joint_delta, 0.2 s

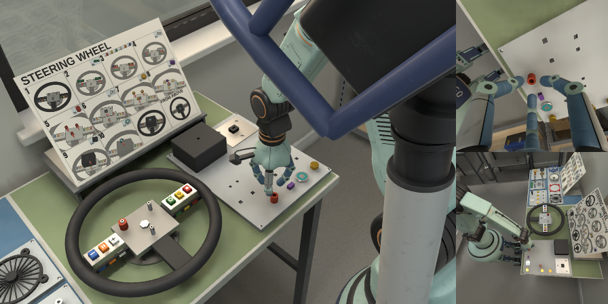R joints 13 12 131 4 29 43, 326 -79 67, 0 0 -100, 50 -86 0, 32, tips 0 -24 146, 21 12 147, -21 12 146. Torso joints 255. Base. Camera -84 494 823, 51 -53 -68, -75 -66 -5

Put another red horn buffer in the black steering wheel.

R509524511501464487500t500500500i501500500m499500500 B500500500
